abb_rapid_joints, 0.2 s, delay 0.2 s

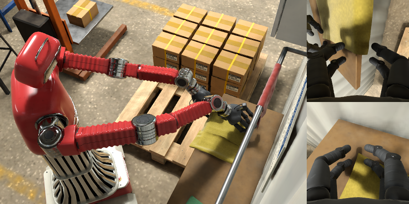R joints 99 14 -119 36 -113 42 -24, 889 -296 29, 73 -28 -62, -36 -93 0, 28, tips 18 -22 146, 18 22 146, -18 21 146, -18 -22 146. L joints 77 -15 -44 32 -132 51 165, 770 -166 -6, 48 -53 -70, -49 50 -72, 56, tips 19 36 146, 18 -36 146, -18 -36 147, -18 36 146. Torso joints 332. Camera 327 -979 1352, 11 58 -81, 96 -28 -8
T_ROB_R: MoveAbsJ [99.4,14.1,-118.7,35.9,-113.0,42.0,-24.0], vmax, fine, tool0;
T_ROB_R: g_MoveTo 27.6;
T_ROB_R: Set_thumb [18.3,-21.8,146.5];
T_ROB_R: Set_index [18.4,21.8,146.5];
T_ROB_R: Set_middle [-18.4,21.4,146.4];
T_ROB_R: Set_ring [-18.4,-21.6,146.5];
T_ROB_L: MoveAbsJ [77.0,-14.6,-44.3,31.8,-131.7,51.1,165.1], vmax, fine, tool0;
T_ROB_L: g_MoveTo 55.8;
T_ROB_L: Set_thumb [18.6,36.0,146.4];
T_ROB_L: Set_index [18.4,-35.8,146.4];
T_ROB_L: Set_middle [-18.4,-35.6,146.5];
T_ROB_L: Set_ring [-18.4,35.6,146.4];
Set_torso [332.5];

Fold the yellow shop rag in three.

T_ROB_R: MoveAbsJ [99.0,13.9,-118.7,35.5,-113.0,41.8,-24.0], vmax, fine, tool0;
T_ROB_R: g_MoveTo 27.7;
T_ROB_R: Set_thumb [18.3,-22.6,146.6];
T_ROB_R: Set_index [18.4,22.2,147.0];
T_ROB_R: Set_middle [-18.4,21.9,146.3];
T_ROB_R: Set_ring [-18.4,-21.9,146.8];
T_ROB_L: MoveAbsJ [83.3,-20.9,-41.1,14.3,-127.1,45.5,156.1], vmax, fine, tool0;
T_ROB_L: g_MoveTo 56.2;
T_ROB_L: Set_thumb [18.6,36.2,146.4];
T_ROB_L: Set_index [18.4,-36.1,146.4];
T_ROB_L: Set_middle [-18.4,-35.3,146.6];
T_ROB_L: Set_ring [-18.4,35.9,146.4];
